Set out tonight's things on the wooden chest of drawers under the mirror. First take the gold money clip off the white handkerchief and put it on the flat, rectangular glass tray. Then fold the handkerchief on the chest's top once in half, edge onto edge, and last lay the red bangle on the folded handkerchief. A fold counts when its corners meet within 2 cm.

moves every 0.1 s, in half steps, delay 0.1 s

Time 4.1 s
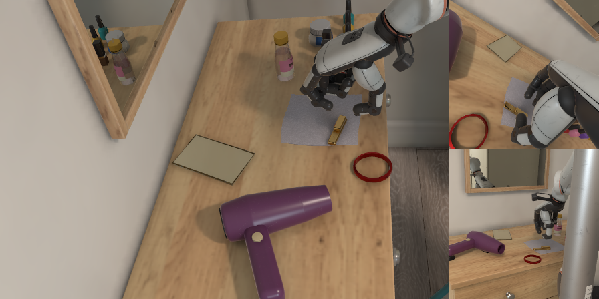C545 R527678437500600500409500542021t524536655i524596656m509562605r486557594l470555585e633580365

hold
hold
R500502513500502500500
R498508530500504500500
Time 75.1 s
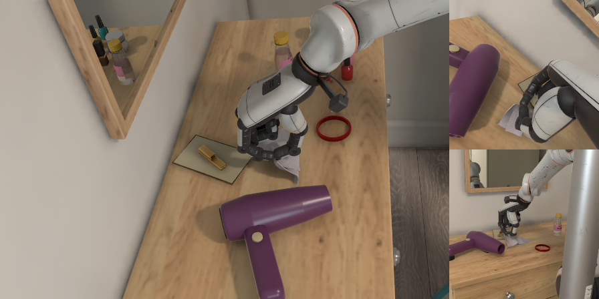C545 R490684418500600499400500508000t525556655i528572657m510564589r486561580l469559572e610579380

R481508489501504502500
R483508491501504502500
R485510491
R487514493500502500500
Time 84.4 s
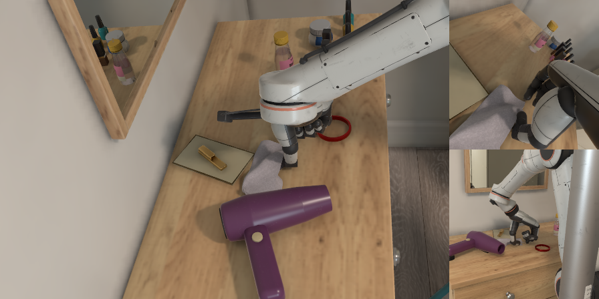C545 R501696434500600500517500598015t525541655i524593657m509561606r486557594l470556585e590585381

hold
R503502500
R503502500
R503504500
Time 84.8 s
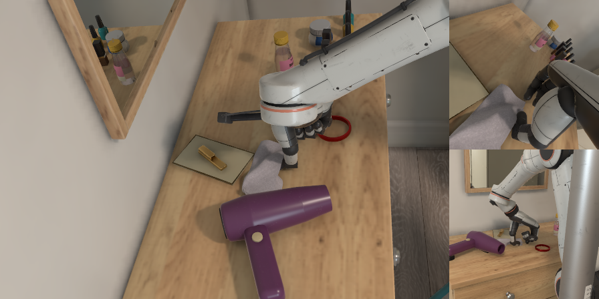C545 R501696433500600500517500598015t525541655i524593657m509561605r486557594l470556585e590585381

hold
R501504502
Ri500501500
hold
R502502499t499499500
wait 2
R503502500503500500500
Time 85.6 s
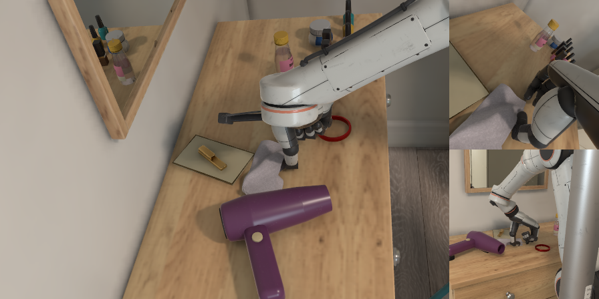C545 R501697433500600500517500598015t524540654i525593656m509561606r486557594l470556585e590585381

R502504499504500499500i499501501
R502504499506500498500
R502502499t500499501
Rt500500501i500499500
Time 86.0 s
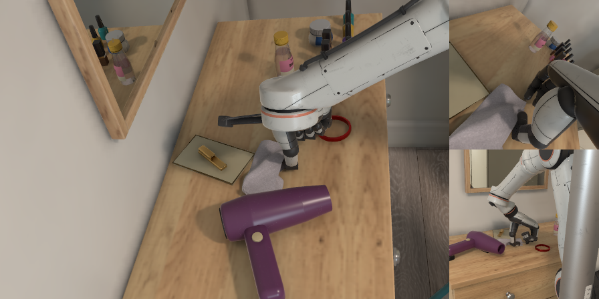C545 R501697434501600503517497598016t524540654i524593656m509561605r486557594l470556585e590585381

R503504500t501503500i501497499m500500498r500500498l500500498
R502504503t501505499i501495498m500499495r500500496l501500496
Rt501505499i501495498r500500496
R502502503i500497499m500500495r500500496l501501496
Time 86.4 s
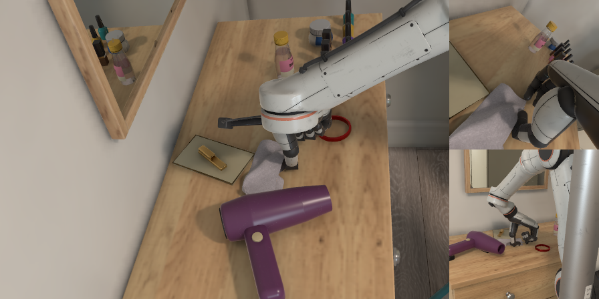C545 R501697434501600504517496598011t524543653i525590655m509561603r486557592l470556583e589585381

R502500503t500503500i500497499m500500495r500500496l501501496
R504500505m500500495r500500496
R504502505t500502500i500497500m500500496r500501496l500501497
Rt500503500i500497500m500500496r500501496l500501497
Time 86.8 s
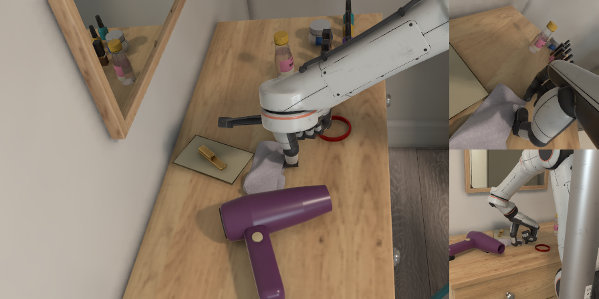C545 R501697434501600504517496598005t525547652i525586654m509561596r486557587l470557578e589585381

Rm500501496r500501496l500501497
Rt500503501i500497500r500501496l500501497
Rm500502498
Rt500502501i500497500m500502498r499502498l500501498
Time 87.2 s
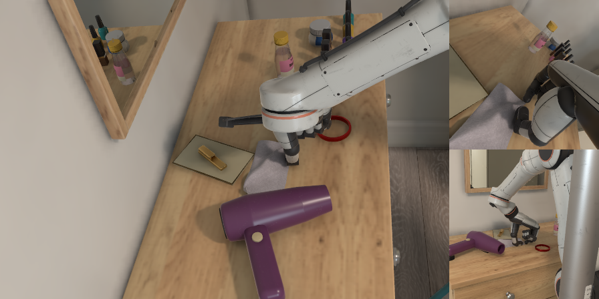C545 R501697435501600504517496598000t525551652i526583654m509562591r486558582l470558574e589585381

Rt500503500
Ri500498500r499502499
Rt500501501r500502499
Ri500500501r500501500l500500501
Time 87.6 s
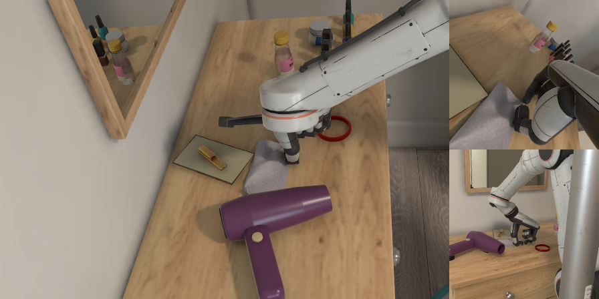C545 R501697435501600504517496598000t525554652i526581654m509564589r486560580l469559572e589585381

Rt500499501m500500502r500500501
R504502505t500498501i500501501m500499504r500499502l501499502
R506502511t499496502i499503501m500499504r500499502l502497507
R508502517t499494502i499506502m500500508r500498506l501497509
R509502521m500499506r500498511l501498508
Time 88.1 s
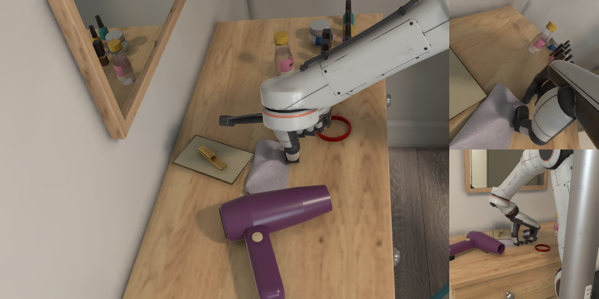C545 R502697436501600504517496598000t525552653i526581655m509563593r486560582l469558575e590585381

R511504524t500495502i499504501m500500504r500498509l500499505
R513504526i499503501m500500503r500499506
R513504526t500497502m500500503l500500502
R513504526m500500503l501500501
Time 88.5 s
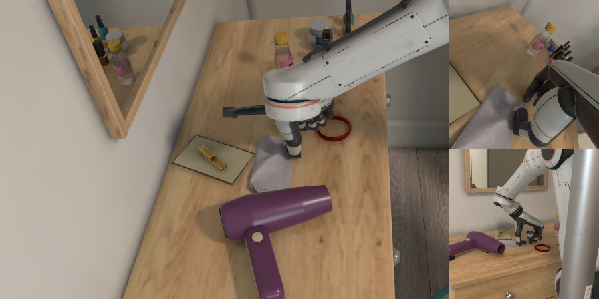C545 R503697440501600503517497598006t524547654i525586656m509562599r486557593l469555584e590585382

R513504526m500500503
R511504524m500500503
R509504518t500500501m500500503
R508504514
